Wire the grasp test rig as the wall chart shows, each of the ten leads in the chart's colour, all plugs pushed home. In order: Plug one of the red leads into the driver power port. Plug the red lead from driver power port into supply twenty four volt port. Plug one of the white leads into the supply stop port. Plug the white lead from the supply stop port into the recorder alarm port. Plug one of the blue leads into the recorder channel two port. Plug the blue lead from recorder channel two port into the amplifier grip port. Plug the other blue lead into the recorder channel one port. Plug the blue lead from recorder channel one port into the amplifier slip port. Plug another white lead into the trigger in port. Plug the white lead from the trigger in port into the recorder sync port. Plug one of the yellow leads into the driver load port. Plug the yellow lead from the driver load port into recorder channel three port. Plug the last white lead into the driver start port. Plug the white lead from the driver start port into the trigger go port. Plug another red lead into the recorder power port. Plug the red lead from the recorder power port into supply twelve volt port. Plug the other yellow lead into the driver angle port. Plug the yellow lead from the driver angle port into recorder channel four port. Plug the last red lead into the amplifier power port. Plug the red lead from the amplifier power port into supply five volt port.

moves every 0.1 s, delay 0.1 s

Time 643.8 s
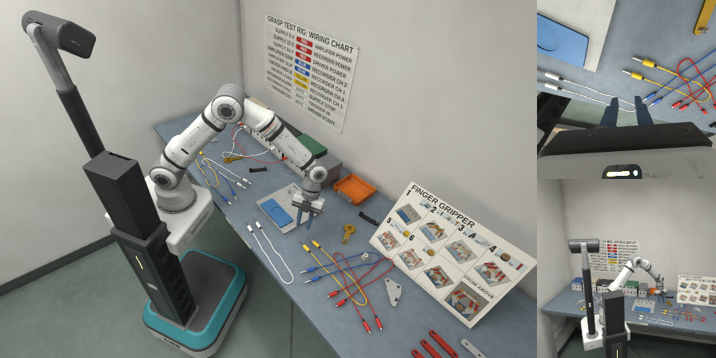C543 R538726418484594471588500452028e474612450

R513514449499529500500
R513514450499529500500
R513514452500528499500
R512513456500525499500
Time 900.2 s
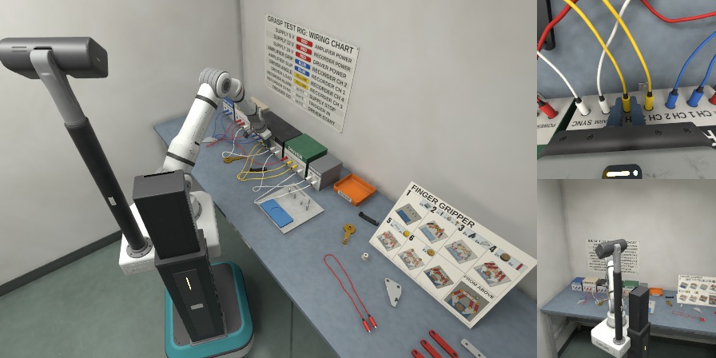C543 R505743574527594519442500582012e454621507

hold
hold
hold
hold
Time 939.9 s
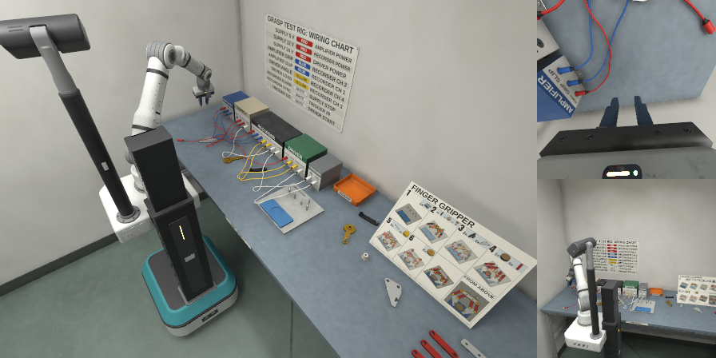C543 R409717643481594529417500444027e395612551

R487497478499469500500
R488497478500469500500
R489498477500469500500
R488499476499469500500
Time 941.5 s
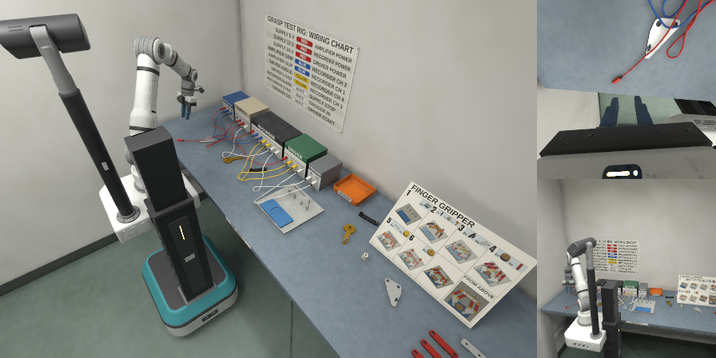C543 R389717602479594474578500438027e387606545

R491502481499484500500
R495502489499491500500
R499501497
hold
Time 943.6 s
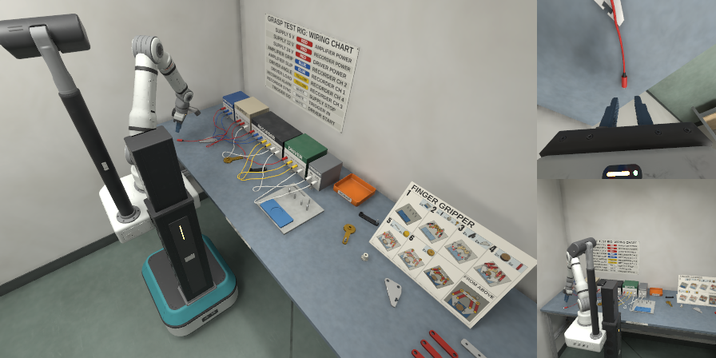C543 R377734600467594502494500400027e386604543

hold
hold
hold
hold
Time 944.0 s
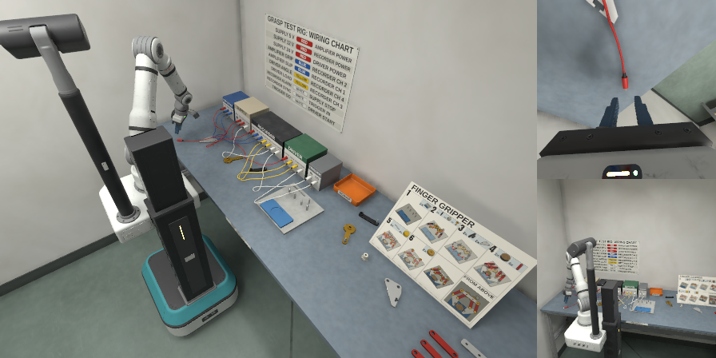C543 R376737600467594505485500401027e385605544

R500513500
R500526501501501501500
R500530501
R501527500
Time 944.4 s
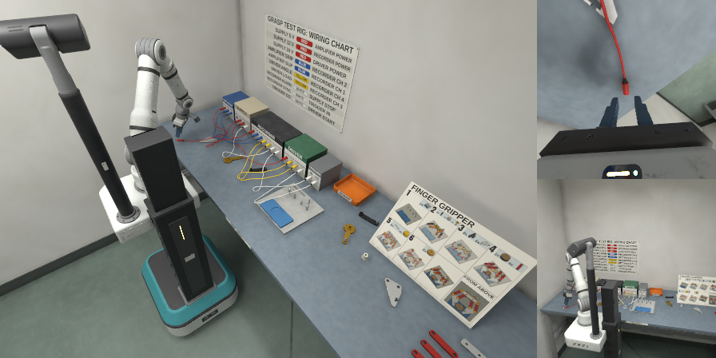C543 R376744601466594506484501401027e386608548

R501521500500500500500
R500515500
R500509500
R500505500
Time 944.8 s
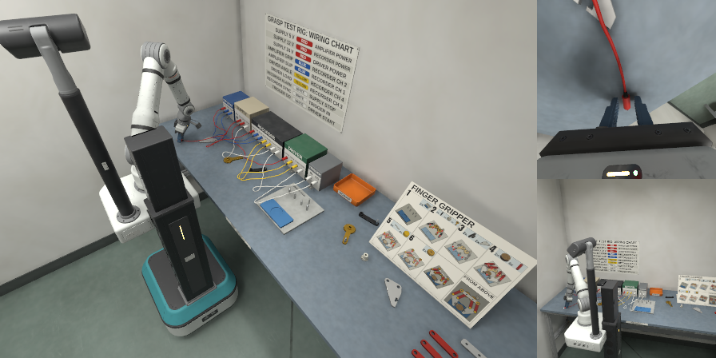C543 R376752601466594506484500401027e388614555

hold
hold
R500502500500500500472
hold
hold
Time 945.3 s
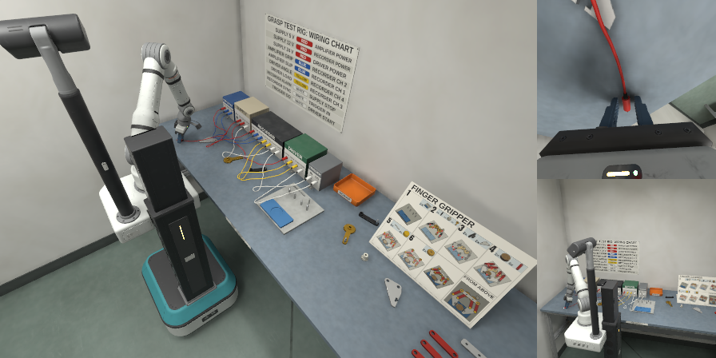C543 R376753601466594506484500401027e388615556

hold
hold
hold
hold
hold
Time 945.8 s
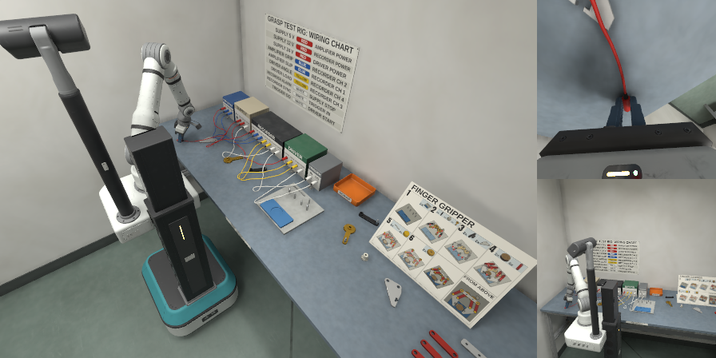C543 R376753600466594506484500401012e388615556

R502485504500501500500
R506467506500504500500
R509452507500510500500
R510444508500517500500
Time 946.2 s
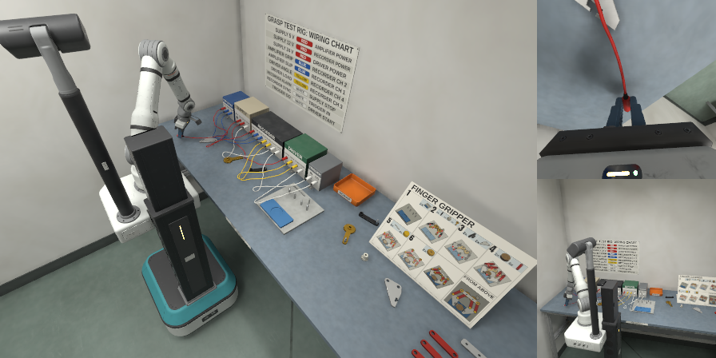C543 R378744602466594507479500402012e388611551

R511440509500520500500
R511438509500521500500
R512438510500522500500
R512439510500522500500
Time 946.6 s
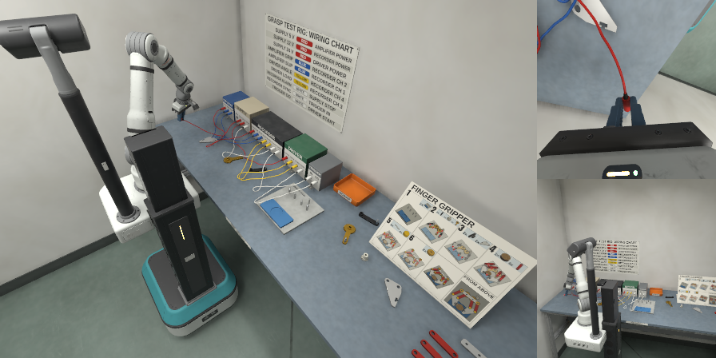C543 R383717606470594517451501413012e385598533

R512439510500522500500
R512439510500522500500
R513439511500521500500
R515440512500521500500
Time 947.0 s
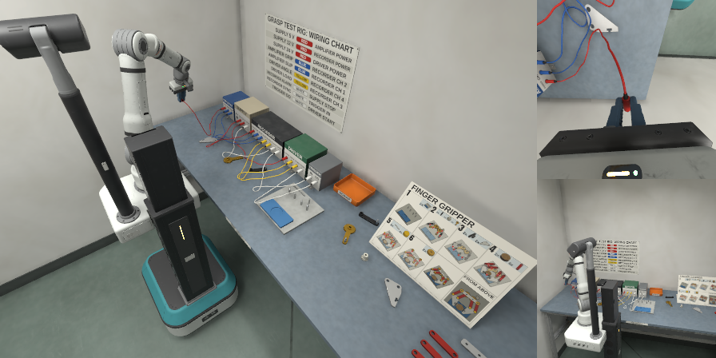C543 R388690610478594526425501434012e382591516

R518441513500522500500
R522443515500522500500
R529448519500522500500
R536458523500522500500
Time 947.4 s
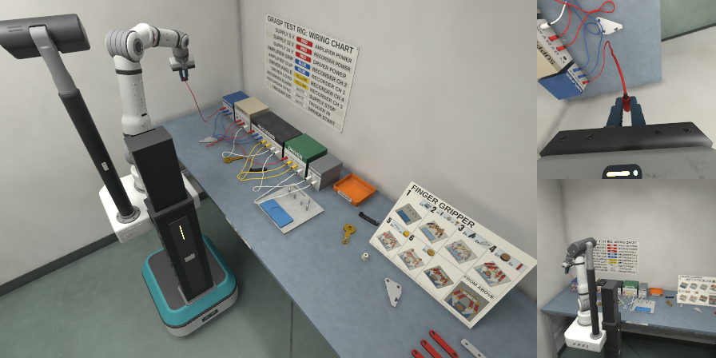C543 R397664616487594532408501462012e381589509

R544484526500522500500
R548510527501522500500
R545533525501522500500
R539546520500522499500
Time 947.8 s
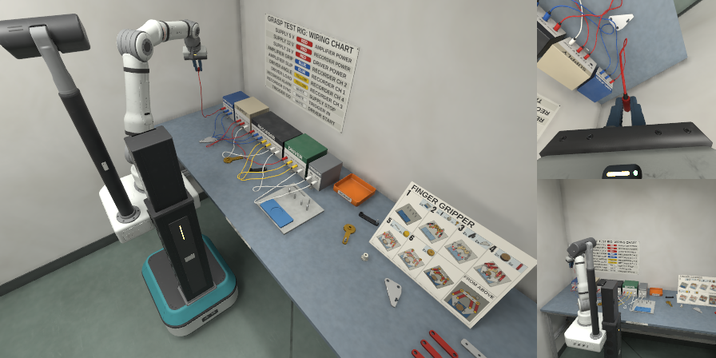C543 R417660627498594534400500495012e386592518

R532554516500521499500
R528558513501521500500
R524560511501522500500
R522561509500522499500
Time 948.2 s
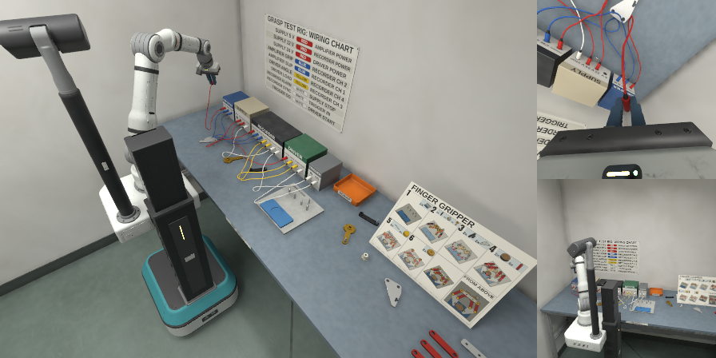C543 R429680633508594533403500523012e392598530

R519561508500521499500
R518562506500521500500
R517563505500522500500
R517562505501522500500
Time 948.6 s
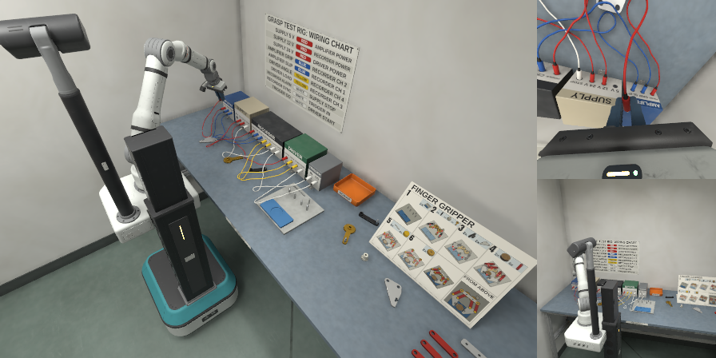C543 R438706636519594528416501554012e397607543

R515559505501520500500
R514555504500518500500
R511545504500512500500
R507534503500507500500
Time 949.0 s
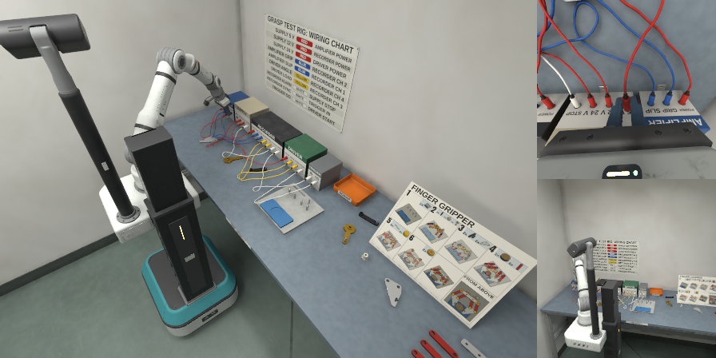C543 R446732639527594521436500577012e402620557

R504518501
hold
hold
hold
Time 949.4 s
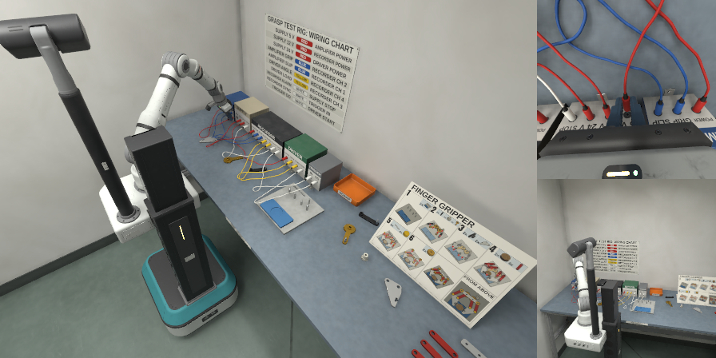C543 R448741640528594520441500581012e404626562

hold
hold
hold
hold
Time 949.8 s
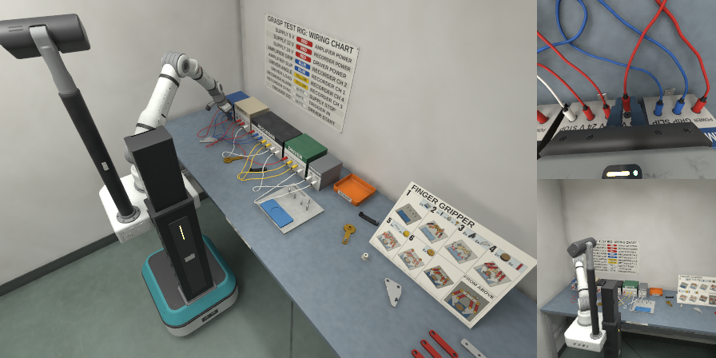C543 R448741640528594520441500581012e404626562

hold
hold
hold
hold
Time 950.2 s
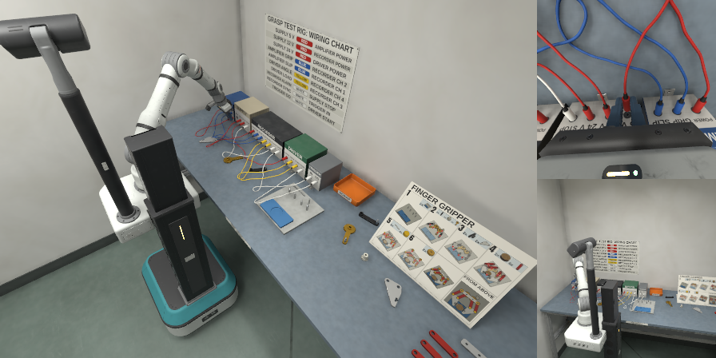C543 R448741640528594520441500581012e404626562

hold
hold
hold
R505502502500501500500
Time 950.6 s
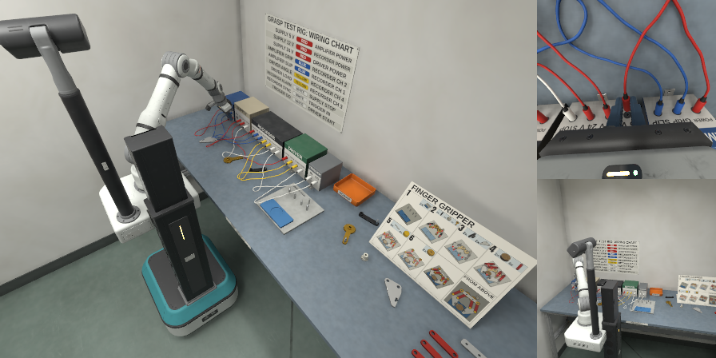C543 R448741640528594520441500581012e404626562

R509505505
R509504506
R506501504
R505499503
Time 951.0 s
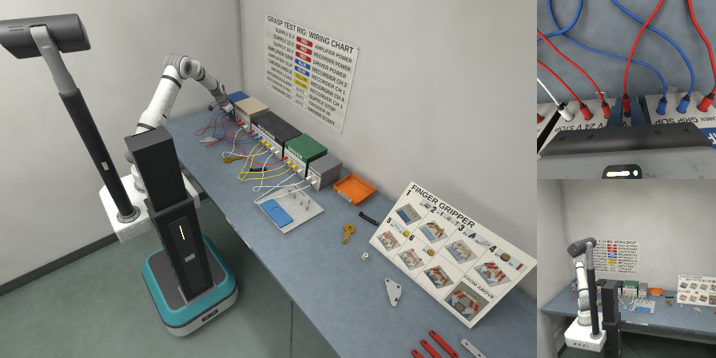C543 R451742641528594519442501581012e406629563

R505499504
R506500505
R508499506
R509499506501500499500
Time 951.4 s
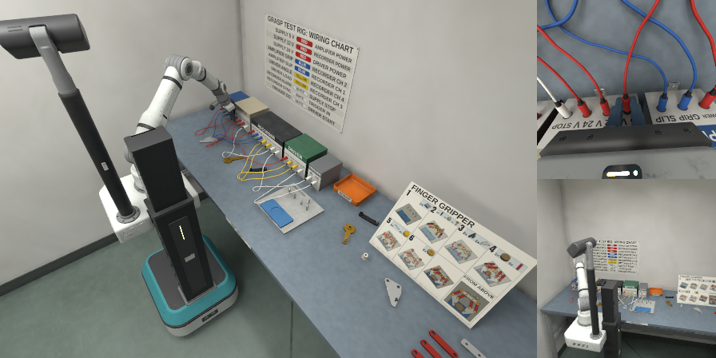C543 R453742643527594519442501581012e407630564

R509500506
hold
R505499503
R502499501
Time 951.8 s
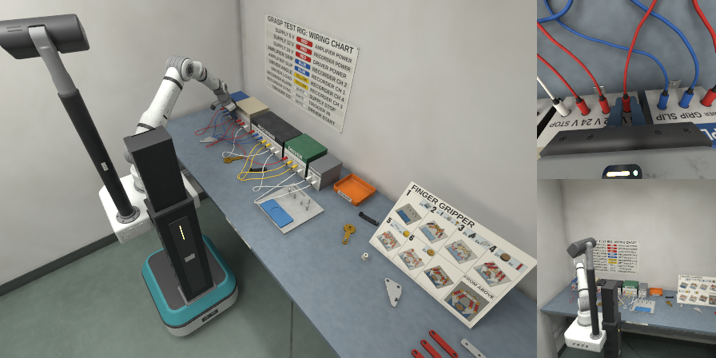C543 R454742644528594519442501581012e408631564

R499499499
hold
hold
R499499499500500500516
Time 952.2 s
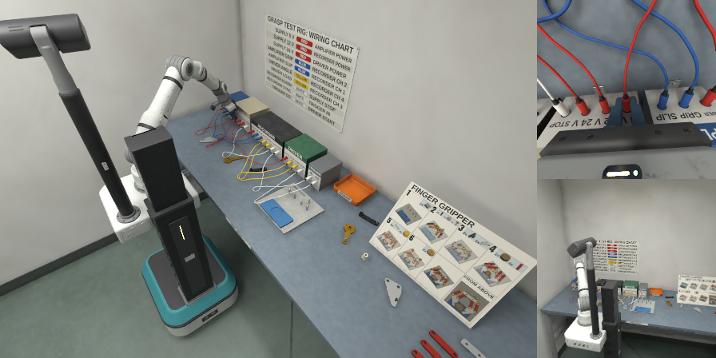C543 R454742644528594520442500581012e407631564

hold
hold
hold
hold
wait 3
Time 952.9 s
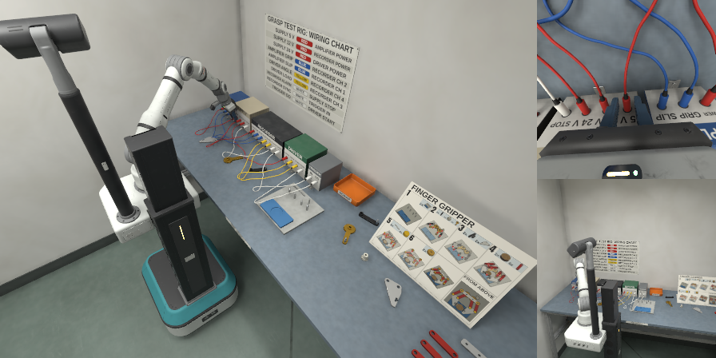C543 R454742643528594520442500581028e407631564

hold
hold
R494486496
R488471491
R483458487
